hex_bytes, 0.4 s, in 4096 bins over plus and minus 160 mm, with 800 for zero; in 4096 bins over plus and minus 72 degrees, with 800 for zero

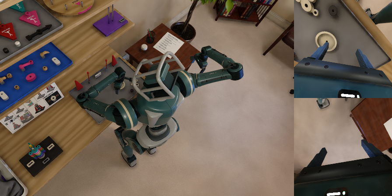R 583 1327 980, 0 100 0, -40 0 92, 110. L -1 1454 826, 1 100 -1, -27 -1 -96, 87. Base. Camera 1553, 13 88 46, 99 -15 0

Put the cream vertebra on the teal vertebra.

800800800800800800000AC33348FB7FC7F09FA362800800800
